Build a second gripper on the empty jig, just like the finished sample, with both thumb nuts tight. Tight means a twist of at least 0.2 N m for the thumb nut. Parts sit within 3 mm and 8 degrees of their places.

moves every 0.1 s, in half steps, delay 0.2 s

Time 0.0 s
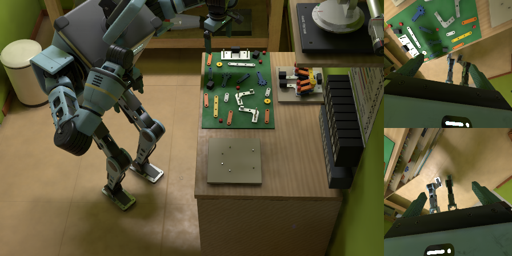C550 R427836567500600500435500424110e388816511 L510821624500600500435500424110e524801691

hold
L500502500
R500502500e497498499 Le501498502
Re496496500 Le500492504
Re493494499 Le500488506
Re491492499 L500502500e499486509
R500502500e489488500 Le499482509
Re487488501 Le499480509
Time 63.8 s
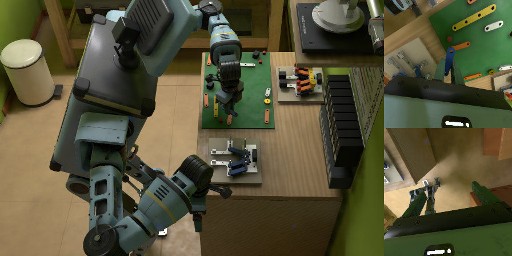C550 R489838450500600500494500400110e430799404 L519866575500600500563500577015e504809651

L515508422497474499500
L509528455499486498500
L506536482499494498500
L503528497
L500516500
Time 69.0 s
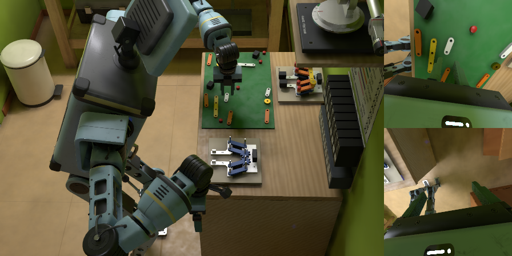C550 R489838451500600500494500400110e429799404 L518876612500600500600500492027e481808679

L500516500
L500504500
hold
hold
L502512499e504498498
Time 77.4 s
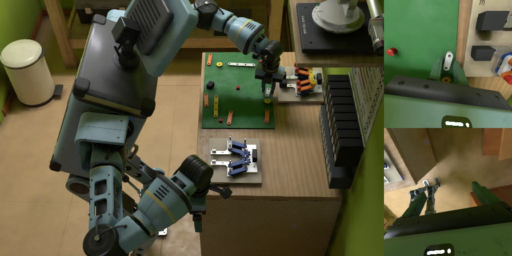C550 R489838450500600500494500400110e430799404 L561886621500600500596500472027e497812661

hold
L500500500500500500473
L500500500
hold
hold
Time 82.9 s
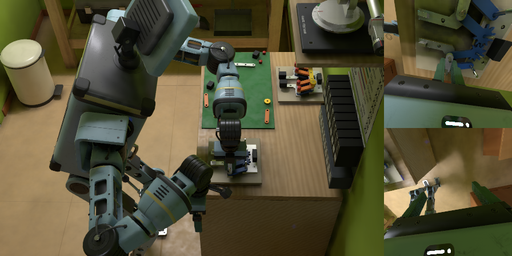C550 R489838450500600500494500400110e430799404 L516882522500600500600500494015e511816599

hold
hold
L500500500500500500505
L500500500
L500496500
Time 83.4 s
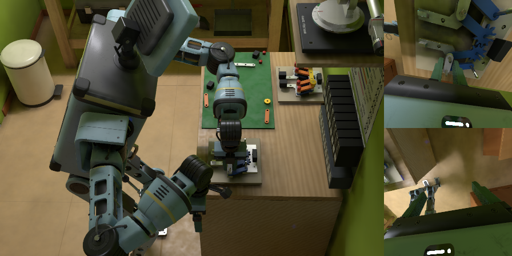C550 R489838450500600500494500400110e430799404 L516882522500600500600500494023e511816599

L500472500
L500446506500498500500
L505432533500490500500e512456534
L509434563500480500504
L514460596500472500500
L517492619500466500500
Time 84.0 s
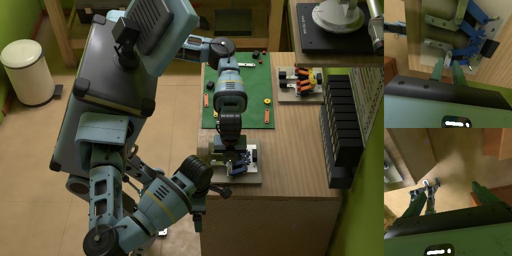C550 R489838450500600500494500400110e430799404 L516874524500600500600500496023e512811602

L520506626500462500500
L520506626501460502500
L518508627501462502500
L518510627503462501500
L519510629503462501500e455494610
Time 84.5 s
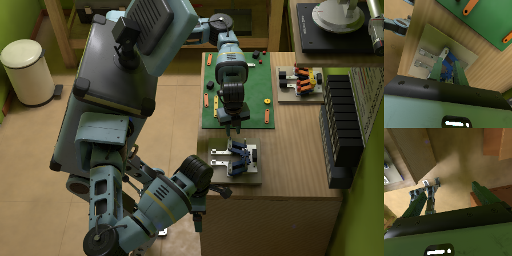C550 R489838450500600500494500400110e429799404 L521868556500600499596500529027e511808632

L519508629500462500500e446492605
L518506627500462500500e439494599
L517506625501462502500
L520506626501462502500
L521506628502462499500
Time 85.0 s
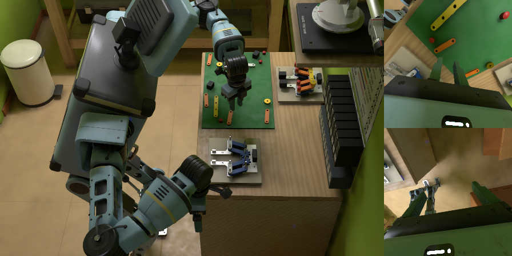C550 R489838450500600500494500400110e430799404 L526870590500600500579500561027e497807662

L521506628502462499500
L520504626500462500500
L519506624500462500500e437488546
L518510627502462499500e444488536
L518508627502462499500
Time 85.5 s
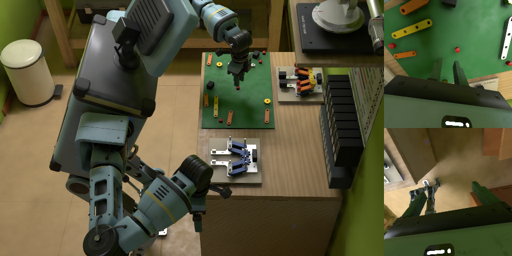C550 R489838450500600500494500400110e430799404 L531872625500600500552501585027e478807681

L516510623500462500500
L515520609500468500500
L513532588500474500500
L508540551502484499500
L503542518
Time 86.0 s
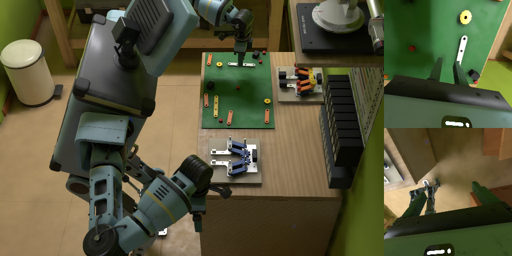C550 R489838450500600500494500400110e430799404 L535875658500600499520501598027e466805688

L500526500
L499508498
hold
hold
L500512500
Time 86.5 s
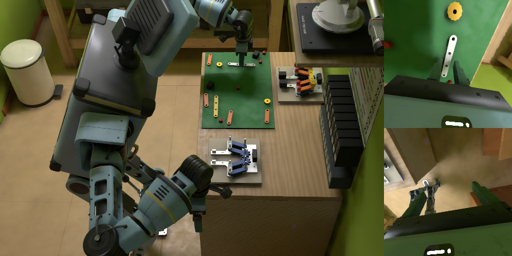C550 R489838450500600500494500400110e430799404 L536883665500600500513500599027e465807688

L500522500
L500524500
L503520501
L502512499
hold
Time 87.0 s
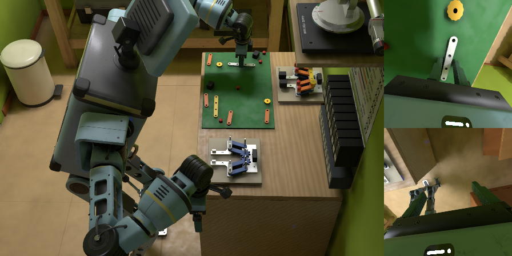C550 R489838450500600500494500400110e430799404 L536886665500600500513500599027e466809688

L500500500
L500500500500500500473
hold
hold
hold
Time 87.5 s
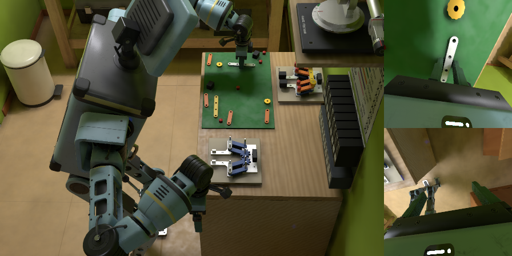C550 R489838450500600500494500400110e430799404 L536888665500600500513500599017e466809688

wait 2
L500472500
L499446492500504500500
L498438453500516500500e504478500
L494448414501528502500
L494464386501536502500
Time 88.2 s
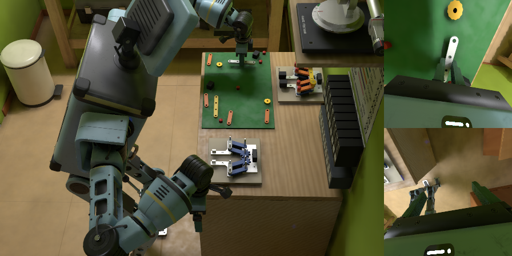C550 R489838450500600500494500400110e430799404 L536882664500600500514500599015e465808688

L495480374498540501500
L495486372498542501500
L495486372500542500500e564500456
L497484372500542500500e569496447
L495484372500542500500e571500440
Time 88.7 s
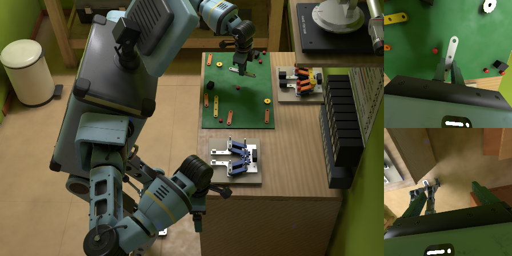C550 R489838450500600500494500400110e430799404 L535873638500600500542500591015e476806683

L493486373498542501500e568502435
L493488373498542501500e567500427
L495486372500542500500
L495486372500542500500
L495484372498542501500
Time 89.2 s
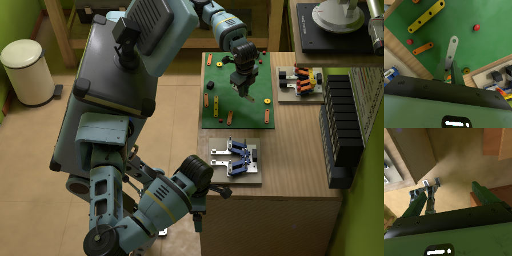C550 R489838450500600500494500400110e430799404 L534869600500600500577500564015e495806666

L495484372498542501500
L495486372499542498500
L494486370499542498500e535490386
L494486370500540500500e526488381
L494492377500538500500
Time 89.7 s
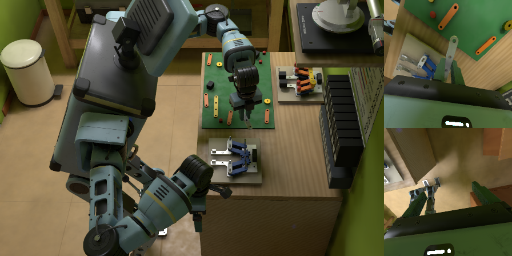C550 R489838450500600500494500400110e430799404 L532865565500600500596500529015e510806638

L494510403499532498500
L497526436497522499500
L499534470498510501500
L501530491
L502518499
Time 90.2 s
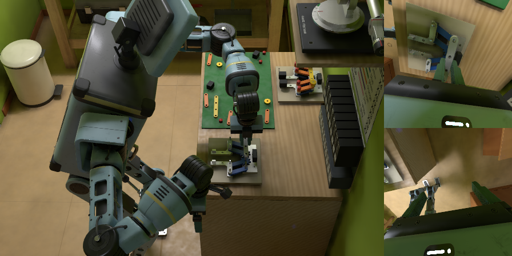C550 R489838450500600500494500400110e430799404 L531866536500600501600500497015e514806611

L501506502499500498500
hold
hold
L500506500
L502510499500502500500
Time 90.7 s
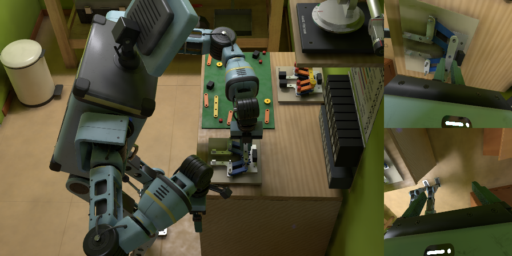C550 R489838450500600500494500400110e430799404 L531870535500600500600500496015e513809610

L500514500
L500514500
hold
L500502500
hold
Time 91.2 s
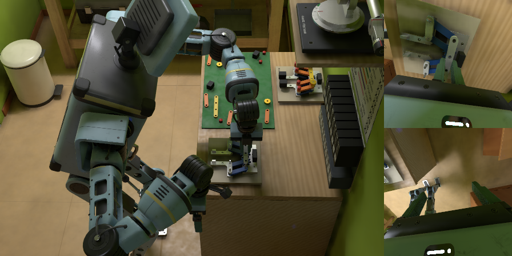C550 R489838450500600500494500400110e430799404 L531873535500600500600500495015e513810610

L500500500
hold
L500506500
L500512500
L500514500
L500514500
hold
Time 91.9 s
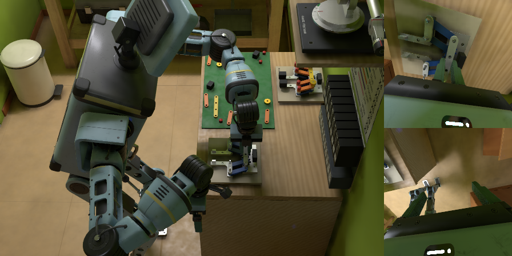C550 R489838450500600500494500400110e430799404 L531875535500600500600500495015e513811610

hold
L500500500
hold
L500502500
L500512500
L500522500
L500526500
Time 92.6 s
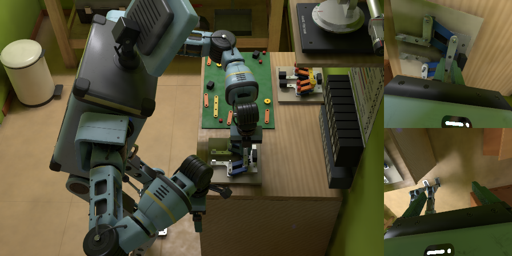C550 R489838450500600500494500400110e430799404 L531876535500600500600500495015e513812610

L500522500
L500512500
L499504498
hold
hold
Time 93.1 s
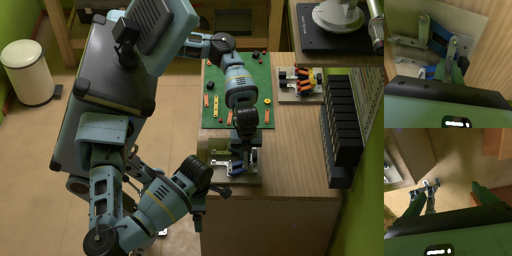C550 R489838450500600500494500400110e430799404 L531882535500600500600500495015e512815609

hold
L500502500500500500514
L500502500500500500508
hold
hold
L500486500
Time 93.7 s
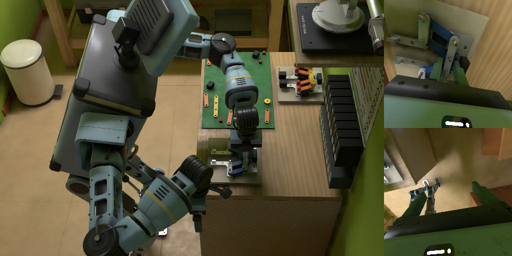C550 R489838450500600500494500400110e430799404 L531882535500600500600500495023e512815609

L500462500
L496438512
L493422535500502500500
L486438566501504502504
L480480599501508502500
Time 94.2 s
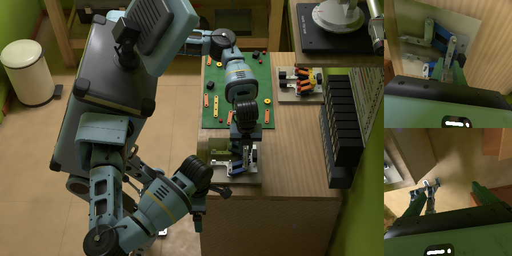C550 R489838450500600500494500400110e430799404 L530872537500600500600500495023e513811611

L477510618501508502500
L475518623500508500500
L474516621500510500500e464496617
L473518622501510502500
L474524610501508502500
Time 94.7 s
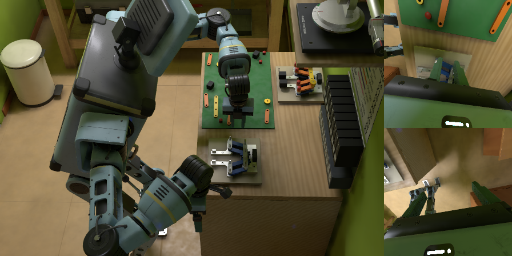C550 R489838450500600500494500400110e429799404 L525869562500600500599500489027e510807637

L481538590501506502500
L490546558
L495546526503502501500
L498534505
L500516500
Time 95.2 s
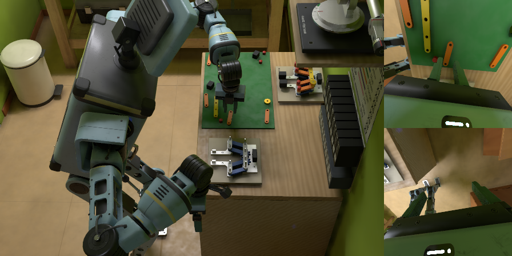C550 R489838451500600500494500400110e429799404 L520878588500600500598500482027e498810661

hold
L500500500
hold
L500508500
L500520500
L499528498
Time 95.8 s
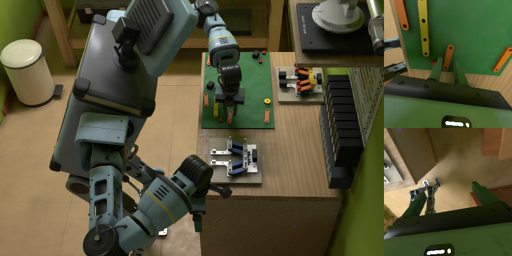C550 R489838450500600500494500400110e430799404 L519881588500600501598500482027e498812661

L499530498
L500522500
hold
L500502500
L500500500499500498473
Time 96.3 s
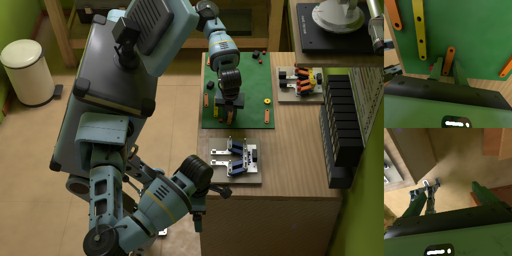C550 R489838450500600500494500400110e430799404 L519888588500600501598501482027e498815660

hold
hold
hold
hold
hold
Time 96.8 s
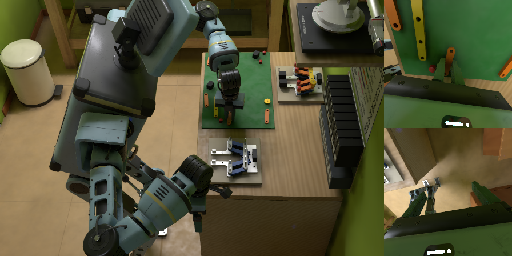C550 R489838450500600500494500400110e430799404 L519888588500600500598500482015e497815660

L500476500e503482501
L500452496500502500500
L503432475500514500500
L502426447501528502500
L506440415501544502500
L508464393500556500500
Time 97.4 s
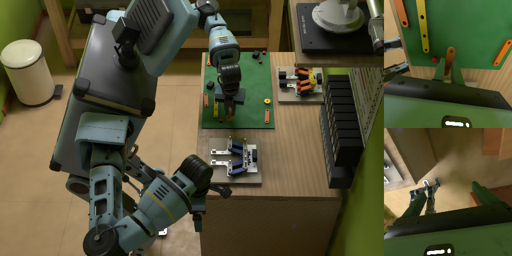C550 R489838451500600500494500400110e430799404 L520877585501600500597499475015e499810659

L508476384500560500500e546486392
L506478383500560500500e538484389
L506476383500562500500e529486388
L506476383498562501500e520490388
L509476386497560499500
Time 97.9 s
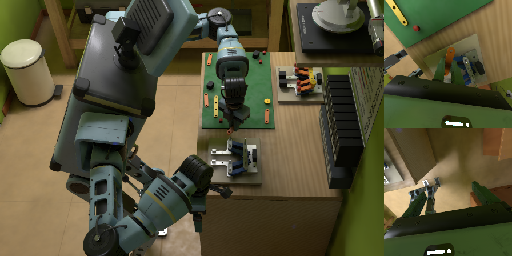C550 R489838450500600500494500400110e430799404 L521867555500600501571501429015e511805634

L506484396499554498500
L504506425499540498500
L502528458499522498500
L503536486498508501500
L503532497498502501500
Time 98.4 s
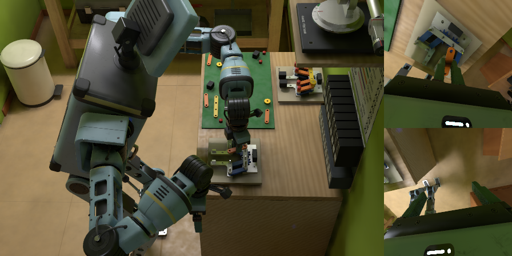C550 R489838450500600500494500400110e430799404 L523865529500600501531501405015e514804607

L503528501
L498528501
L500518500
hold
hold
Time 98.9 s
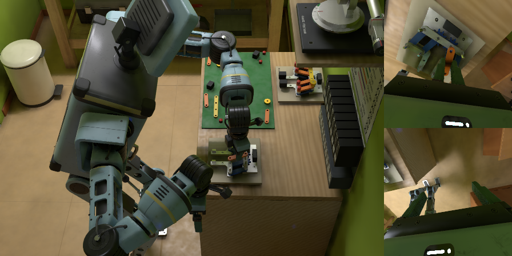C550 R489838450500600500494500400110e430799404 L523873528500600500529500404015e513808604

hold
L499504503
L499510503
L501514502
L500514500
hold
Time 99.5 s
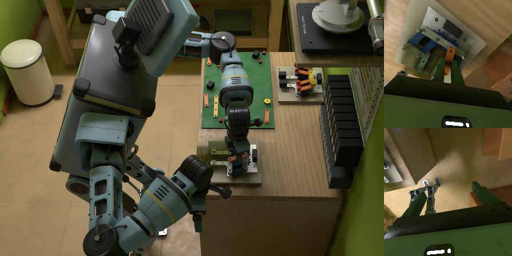C550 R489838450500600500494500400110e430799404 L523875529500600500529500404015e513809605

L500502500
hold
hold
L502512499
L502522499
L499518498
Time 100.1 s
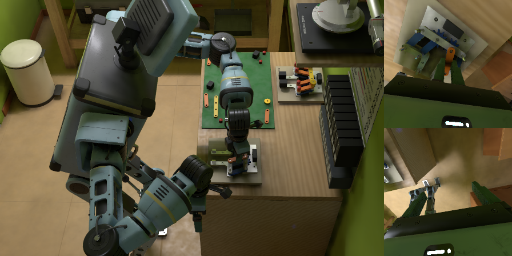C550 R489838450500600500494500400110e430799404 L523876529500600500529500404015e513810604

hold
L500502500500502500500
hold
hold
L500502500500500500514
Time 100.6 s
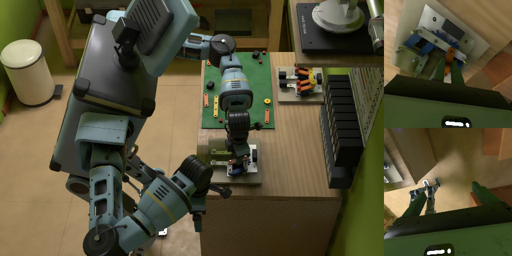C550 R489838450500600500494500400110e430799404 L523879528500600500528500404015e513812604

L500502500500500500508
hold
hold
L500496500
L500474500
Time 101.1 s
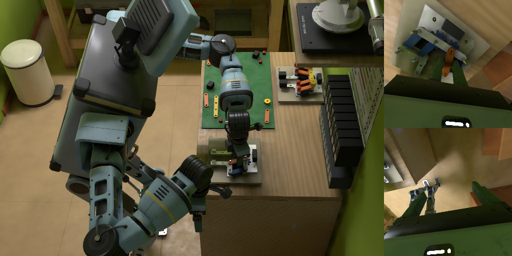C550 R489838450500600500494500400110e430799404 L524879528500600500528500404023e513812604

L502450504500498500500
L514434524500486500500
L530436552500472500504
L546466580500456500500
L554502599501446502500
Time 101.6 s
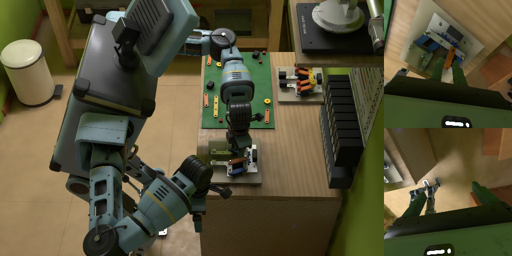C550 R489838450500600500494500400110e430799404 L525870530500600500532500405023e513807607

L560518607501442502500
L560516607500440500500
L560516607500440500500
L560518609500442500500e482500572
L561518611502442499500
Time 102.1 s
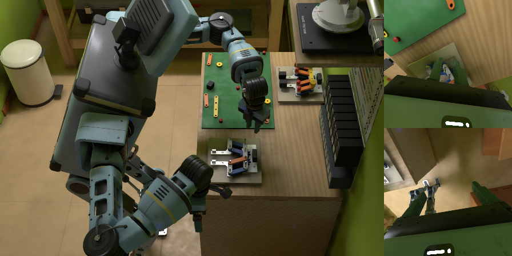C550 R489838450500600500494500400110e430799404 L541868559500600500577500436027e512806629

L562518607502444499500
L549532586500454500500
L534546562500466500500
L517548532500482500500
L506542508
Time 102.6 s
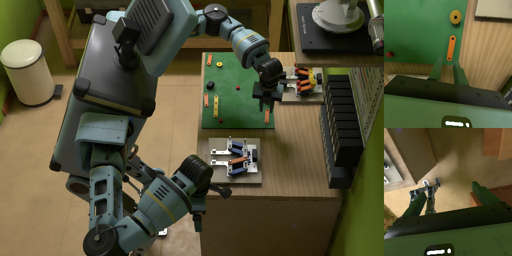C550 R489838450500600500494500400110e430799404 L555876586500600500598500481027e507808644

L500524500
hold
hold
L500510500
L499522498
L499526498
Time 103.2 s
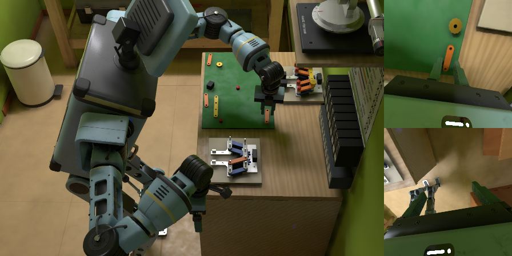C550 R489838450500600500494500400110e430799404 L557883589500600500599500485027e506812645

L500522500
L500514500
hold
hold
L500498500500498500473
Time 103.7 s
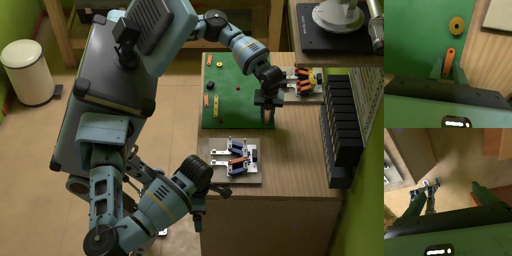C550 R489838450500600500494500400110e430799404 L557888589500600500599500485027e506815644

hold
hold
hold
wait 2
L499474498500502500500
L494450492500506500500
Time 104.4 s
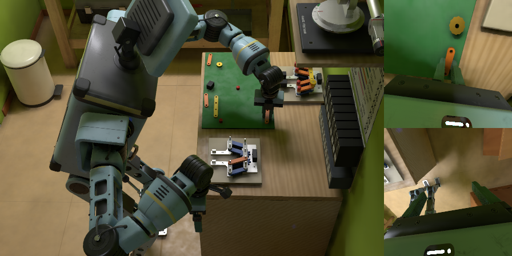C550 R489838450500600500494500400110e430799404 L557888589500600500599500486015e506815644

L479438461500518500500
L464442428500534500500
L454450404500546500500
L450462395500550500500
L447470392500550500500e521480431
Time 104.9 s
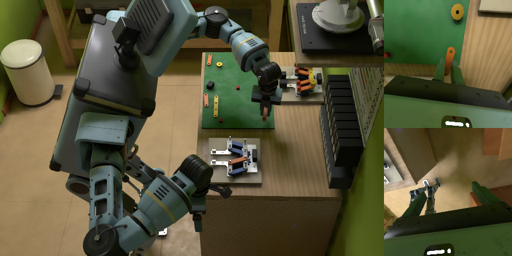C550 R489838451500600500494500400110e430799404 L553876580500600500596500472015e508810642

L447468392500552500500
L447468392500552500500
L447470392500550500500
L448468391500550500500
L449468393500552500500
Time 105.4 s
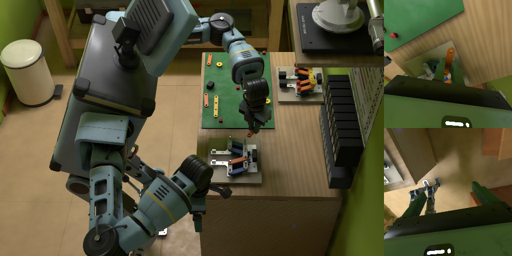C550 R489838450500600500494500400110e430799404 L538867551500600500572500431015e513805624

L450476400500550500500
L454486409498542501500
L469510441498528501500
L487530473500514500500
L498536494
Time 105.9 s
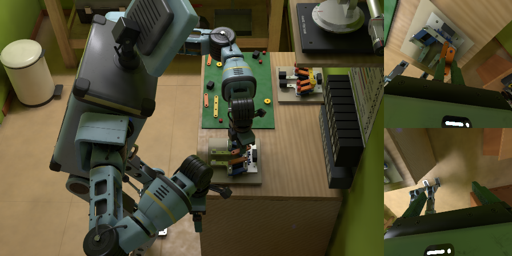C550 R489838450500600500494500400110e430799404 L526860526500600500537500407015e513802600

L500532500
L500530500
L500528500
L498516501
hold
